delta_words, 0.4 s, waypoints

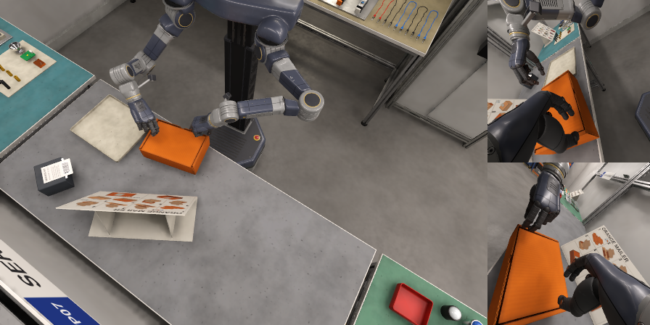R -335 1021 635, -1 98 -20, 62 -15 -77, 36, tips 15 22 125, 24 72 125, 7 72 125, -10 40 66, -22 39 60. L -120 1056 647, -2 100 0, 98 1 -19, 30, tips 15 -24 124, 24 -69 125, 6 -70 126, -10 -40 66, -21 -39 59. Base. Camera 1183, 5 90 43, 100 -5 0

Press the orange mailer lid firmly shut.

R left 15 up 16 near 26 tipnear 10 cw 25 tipright 1t500500500i500500500m500500500r500500500l500500500 L right 14 down 41 away 45 tipaway 0 open 1t500501500i500500500m500500500r500500500l500500500 B500500500
